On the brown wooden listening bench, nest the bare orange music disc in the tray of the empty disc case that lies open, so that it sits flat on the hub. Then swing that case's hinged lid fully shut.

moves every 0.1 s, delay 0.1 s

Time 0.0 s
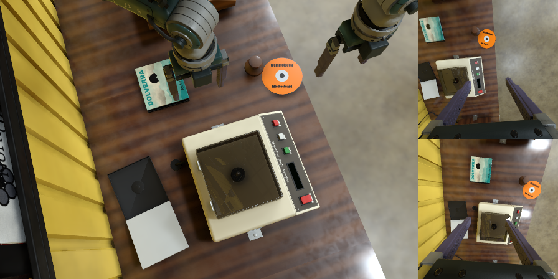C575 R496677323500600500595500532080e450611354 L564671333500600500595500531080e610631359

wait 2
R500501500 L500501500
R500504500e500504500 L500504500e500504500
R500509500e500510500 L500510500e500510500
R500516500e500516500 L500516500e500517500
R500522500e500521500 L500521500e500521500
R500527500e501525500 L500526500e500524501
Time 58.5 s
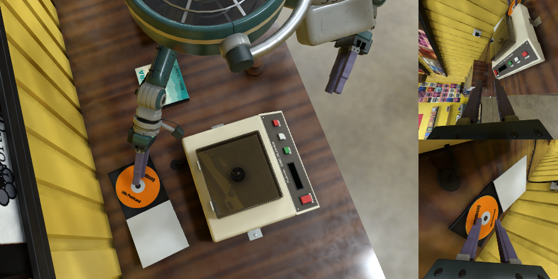C575 R454753290479564426483423438030e486697383 L573710336466530411478589539026e633683428

hold
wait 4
R500495500
R500490500
R500485500
R500486500
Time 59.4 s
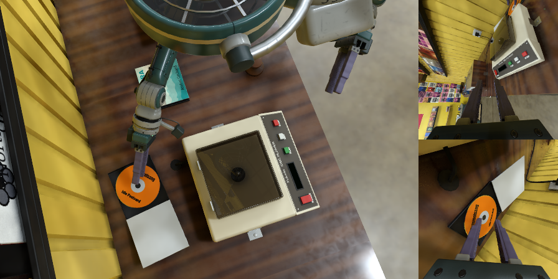C575 R454750290479564426483423438030e486696384 L573710336466531411478589539026e633683428

R499491500
R499496500
hold
hold
hold
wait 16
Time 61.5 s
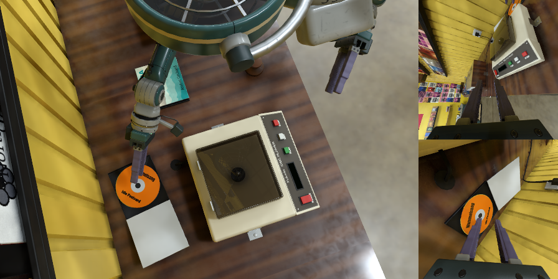C575 R454748290479564426483423438030e486696385 L573710336466531411478589539026e633683428

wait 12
R504496496503494504531
R508493492505488509500
R510490489507484512500
R510490489507484513500
R509491489507485513500
R509493489506485512500
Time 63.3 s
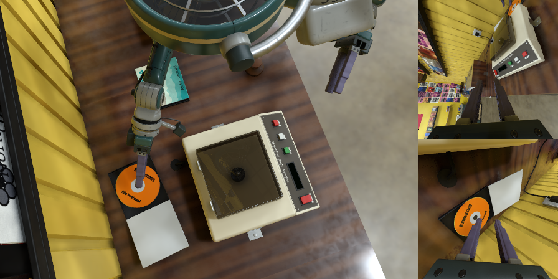C575 R457744287483568428508429430031e480695382 L573710336466530411478589539026e633683428

R510495489506484512500
R509495489507484512500
R510496489507484513500
R509497490507485512500
R509498490507484512500
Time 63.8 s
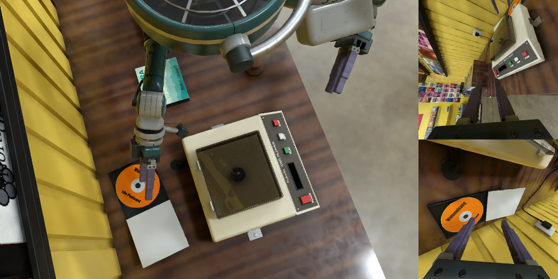C575 R462742281487572432540441429061e473692376 L573710336466530411478589539026e633683428

R509498489507484512500
R509498489507484513500
R509499490507485513500
R509499490507484512500
R509499490506484512500
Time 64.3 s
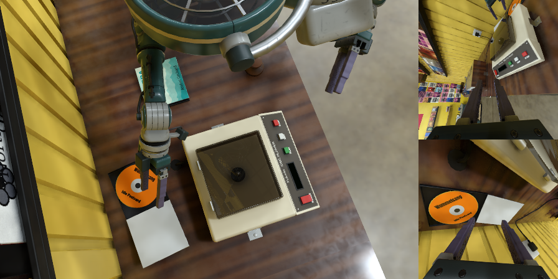C575 R466741276488577438568461438061e468689368 L573710336466530411478589539026e633683428

R509500490506484512500
R509501490507485512500
R509500490507485512500
R508500490507485512500
R508501490507484512500
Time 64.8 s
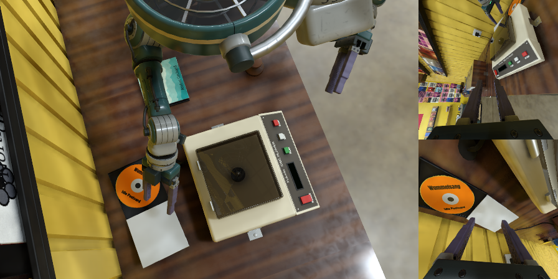C575 R470741271487581443588482455061e466686359 L573710336466530411478589539026e633683428

R508501489507484513500
R509501489507484512500
R509501490507485512500
R508502490507485512500
R508502490506484513500
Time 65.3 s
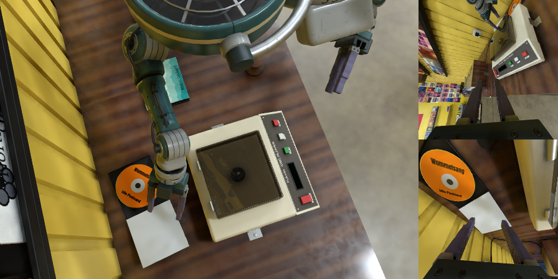C575 R474742266484585449597506478061e468684349 L573710336466530411478589539026e633683428

R508502490506484513500
R508501490507484512500
R508501489507485512500
R508502489507485512500
R509502490507484512500
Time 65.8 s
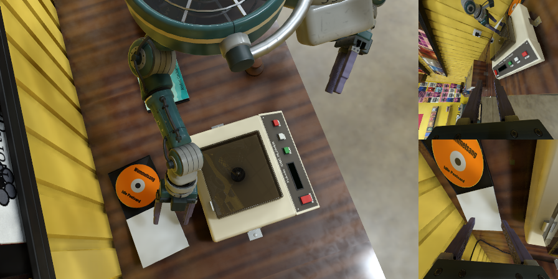C575 R478742261478586454596527506061e473682340 L573710336466530411478589539026e633683428

R509502490507484512500
R508501489506484513500
R508502490506486512500
R505501493504491508500
R502500497502496503500
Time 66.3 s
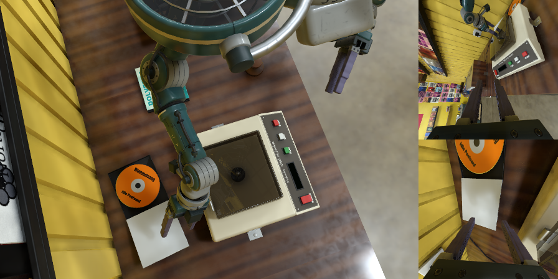C575 R482743257472586457584543532061e480681333 L573710336466530411478589539026e633683428

hold
hold
hold
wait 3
R498508496
R495516492
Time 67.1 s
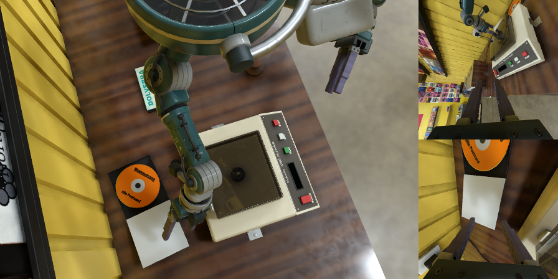C575 R482743256472586457583544534061e480681333 L573710336466531411478589539026e633683428

R494522489
R493520490
R492512493498505498500
R492503497496510495500
R493496502494515492500
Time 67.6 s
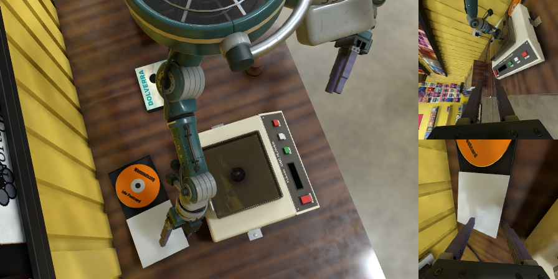C575 R478751252472586457585543531061e487680329 L574710336466531411478589539026e633683428

R495494505494516491500
R497494507494517490500
R499494507494517490500
R499494508494518489500
R499494508494518490500
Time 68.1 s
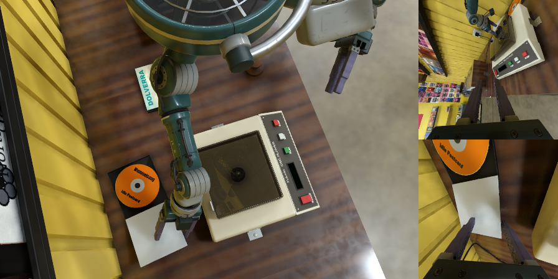C575 R477749255474586456595530502061e481682334 L573710336466531411478589539026e633683427

R499494508494517490500
R500494508494517490500
R499493508494517489500
R499493508494517489489e491503511
R500493508494517489500e491503511
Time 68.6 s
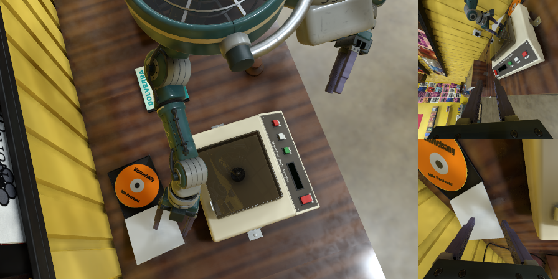C575 R477746258476586455595512472061e478685339 L574710336466531411478589539026e633683427

R501492509494517489477
R503491509494517489500
R503490510495516489500
R502489510495516489500
R501487512495516488489
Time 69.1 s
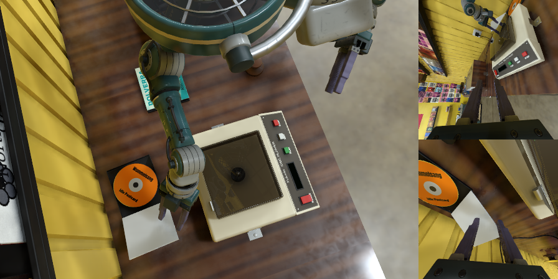C575 R477741263479586453584491447038e475687345 L573710336466531411478589539026e633683427

R501485514494516488500
R500484515495515488500
R499489510497510492500
R499495504
hold
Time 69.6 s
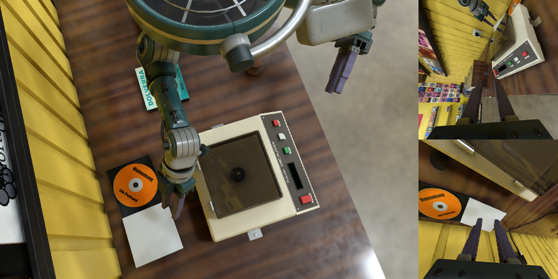C575 R477735269483585451568474431027e473689352 L573710336466531411478589539026e633683427

hold
hold
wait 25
R500500500500500501532
R501499497502495505500
R503498493505490510500
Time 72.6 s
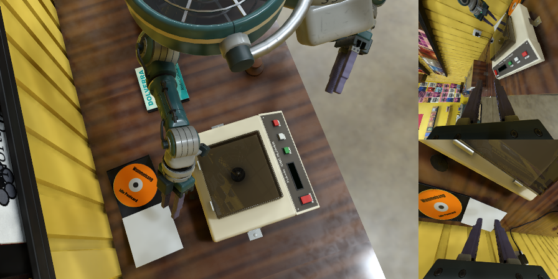C575 R478735268481585451571478433031e473688351 L573710336466531411478589539026e633683427

R503496490506487514500
R502496490507486515500
R502496490507486515500
R503496490507486514500
R503496490507486514500
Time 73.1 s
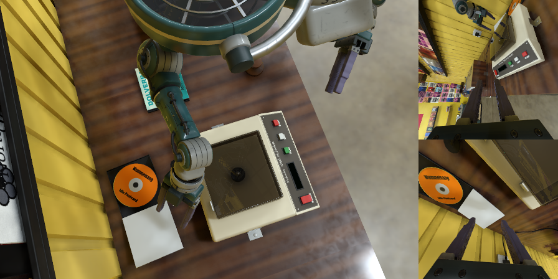C575 R479733263472585455586501449059e475685342 L573710336466530411478589539026e633683427

R503496490507485514500
R503496490506485514500
R503496490506486514500
R503496490506486514500
R503495489507486514500
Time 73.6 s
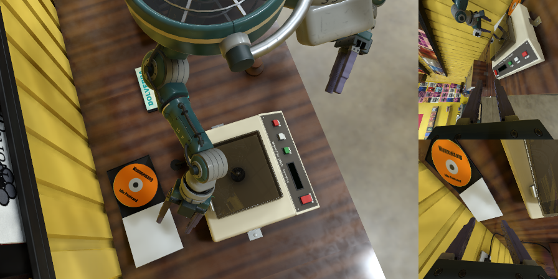C575 R480731259463582457592527472059e479682335 L573710336466530411478589539026e633683428

R503495489507486515500
R503495489507486515500
R503496489507486515500
R503496489507486514500
R504496489506486514500
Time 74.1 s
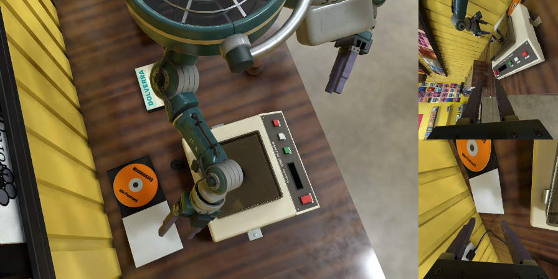C575 R482729253453577456586551498059e485679329 L573710336466530411478589539026e633683427

R503495490506487513500
R502497493504491509500
R501498497
hold
hold
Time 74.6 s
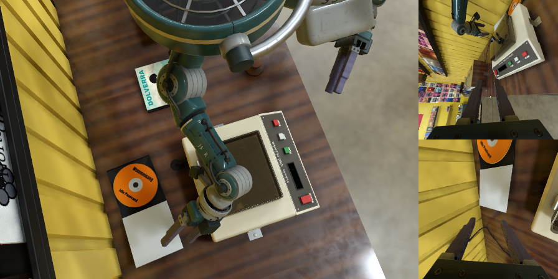C575 R482728251449573454578561511059e487678327 L573710336466531411478589539026e633683427

hold
R500501500
R500505500e499504500 L500505500e500504499
R500513500e499512500 L500513500e500513499
R500522500e499520500 L500522500e500521500
R500527500e500525500 L500527500e499525501
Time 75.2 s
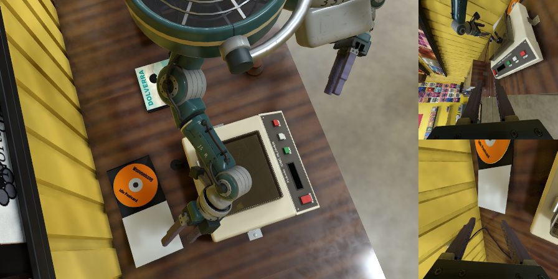C575 R482732251449573454579561511059e487682327 L573715336466531411478589539026e633687427

R500528500e501526500 L500528500e499525501
R500524500e500525500 L500524500e500524500
R500516500e498520500 L500516501e502519499
Le502510499
L500501500
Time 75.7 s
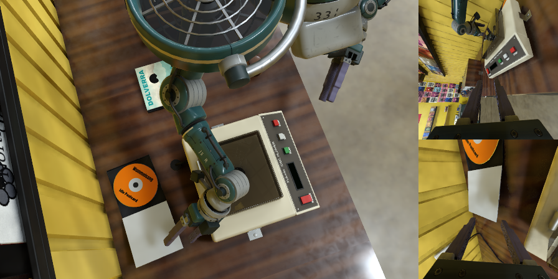C575 R482742251449573454579561511059e487692327 L573724336466530411478589539026e633697427

hold
hold
hold
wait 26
R495507495
R491515491
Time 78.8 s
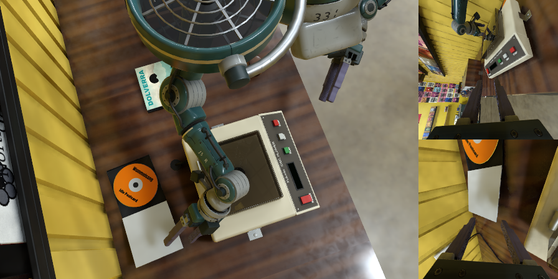C575 R481743250449573455579561511059e487692327 L574724336466531411478589539026e633697427

R488519488
R488518489500499501500
R490510491497498506500
R492500495494498509500
R496492501491502504500
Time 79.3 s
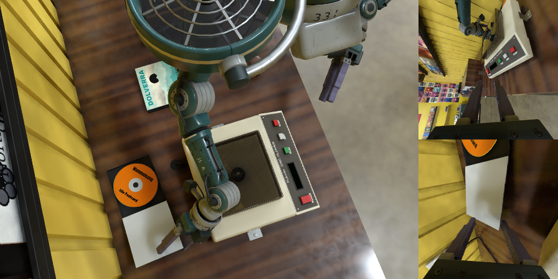C575 R477749246446569452575566510059e492692325 L574724336466531411478589539026e633697427

R496488505490508497500
R496487508489512490500
R496487510489513488500
R496487512489513487500
R496487512489514488500
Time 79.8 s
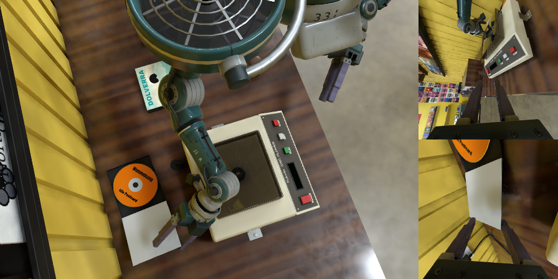C575 R475742249446567449582555486059e484694330 L574724336466531411478589539026e633697427

R496487513489514487500
R496489512489513488500
R497493508493509492500
R499497504
hold
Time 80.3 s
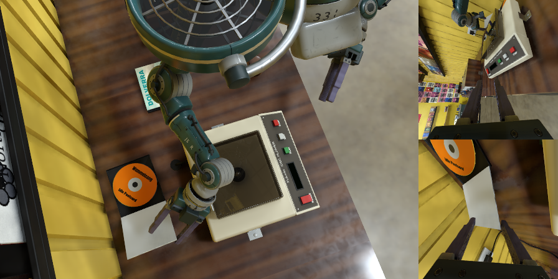C575 R474738254448568449585538465059e479695334 L574724336466531411478589539026e633697427

R500500500
hold
hold
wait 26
R499494504499502506500
R497487509498505511500
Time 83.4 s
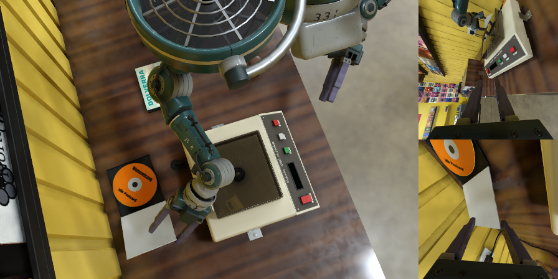C575 R474737254446567449584540464059e480695334 L573724336466530411478589539026e633697427

R497484513494510510500
R496485515490513503500
R495488516487513496500
R493490516487511492466
R492492515487509490500
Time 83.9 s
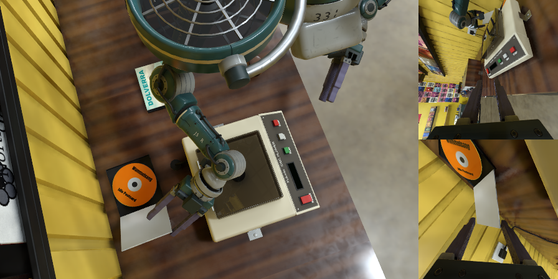C575 R472731261435558450575535444059e479698337 L574724336466531411478589539026e633697427

R492494515487507488500e481500518
R492496514487506486500
R492497514488505485500
R493499513489504484500
R494499512490503484500
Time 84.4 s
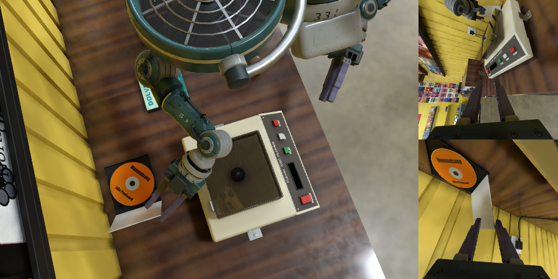C575 R468729269446562443573502432025e470698347 L574724336466531411478589539026e633697427

R496499507494501490500
R498499503
R499500500500500499500
hold
hold
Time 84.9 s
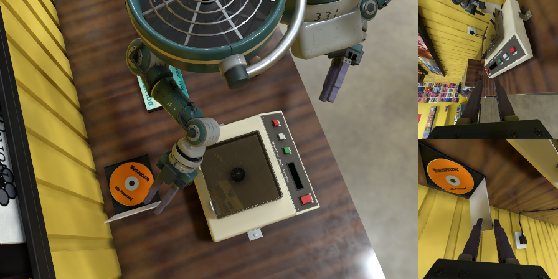C575 R467729270449563441573494432025e466697351 L574724336466531411478589539026e633697427

hold
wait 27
R500500502498504494500
R499500505495508488500
R498499507494511484500
R497499508495511484500
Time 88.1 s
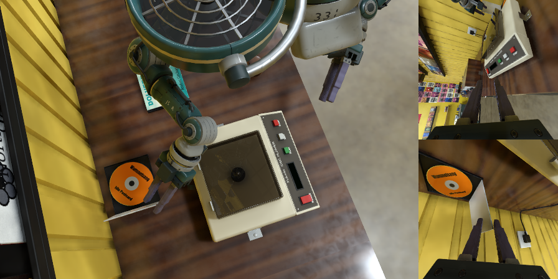C575 R467729271453567442565483426025e467698353 L574724336466531411478589539026e633697427

R497499509495510483500
R497499512496509482500
R497500516496508481500e494502519
R497502519496507481500e495502523
R496504522496507481500
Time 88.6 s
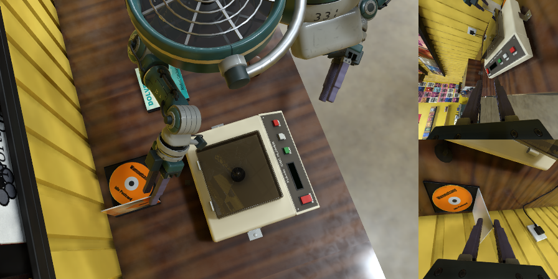C575 R465728279468576443543458420025e465700361 L574724336466531411478589539026e633697427

R494506525496506481500
R493509527494504482500
R492513528493503483500
R491517528492503485500
R491519526492502488500
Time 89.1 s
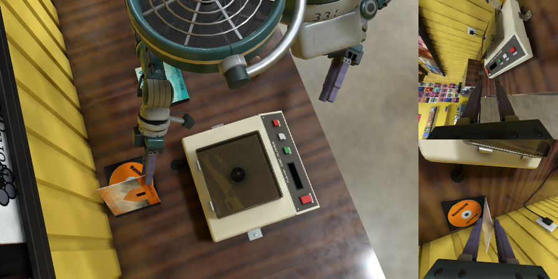C575 R462734292486576437524440423025e468702381 L574724336466531411478589539026e633697427

R491522525492502490500
R492523523493502491500
R493524520494502491500
R495524517495502492500
R496523514495502493500
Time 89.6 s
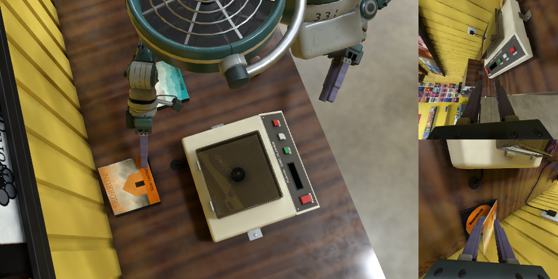C575 R458745302495570429512430430025e474700397 L573724336466531411478589539026e633697427

R497521511496502494500
R497519508498503495500e501497505
R498515505499503496500
R500510505
R500506507500501499500
